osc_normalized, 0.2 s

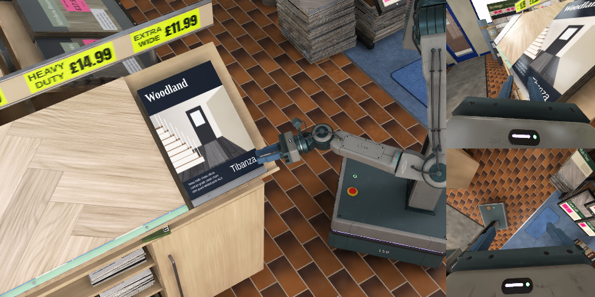R 353 -530 1421, 0 0 -100, 0 -100 0, 110. L 516 507 991, 88 40 -24, 33 -90 -28, 31. Camera 265 1579 2372, 21 -60 -77, -96 -27 -5

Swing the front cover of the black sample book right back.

[0.000, 0.000, 0.000, 0.000, 0.000, 0.000, -1.00, 0.049, -0.124, -0.033, 0.070, 0.005, 0.060, 0.44]
